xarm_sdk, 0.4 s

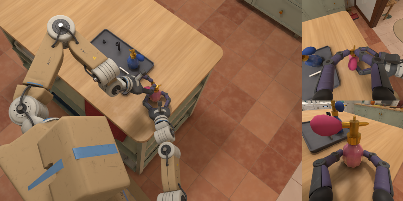R 495 182 39, 52 79 -34, 83 -55 -1, 47, tips 0 -31 146, 0 32 146. L 478 195 150, 75 -16 -64, -21 -98 0, 10, tips 0 12 146, 0 -14 146. Base. Camera 44 -207 1298, 30 27 -91, 75 -66 5
right.set_servo_cartesian([494.6, 182.2, 38.8, -178.9, -70.4, 55.5])
right.set_gripper_position(315)
right.move_thumb(0.0, -31.1, 145.5)
right.move_index(0.0, 32.2, 146.3)
left.set_servo_cartesian([478.0, 195.5, 150.0, -179.8, -49.9, -12.2])
left.set_gripper_position(64)
left.move_thumb(0.0, 12.3, 145.5)
left.move_index(0.0, -13.8, 146.2)
base.move(0.0, 0.0, 0.0)

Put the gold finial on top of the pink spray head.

right.set_servo_cartesian([494.5, 182.2, 38.5, -178.7, -70.4, 55.4])
right.set_gripper_position(217)
right.move_thumb(0.0, -13.8, 140.7)
right.move_index(0.0, 8.0, 139.4)
left.set_servo_cartesian([477.3, 191.7, 140.1, -179.8, -49.8, -12.8])
left.set_gripper_position(0)
left.move_thumb(0.0, 4.7, 142.6)
left.move_index(0.0, -1.9, 141.8)
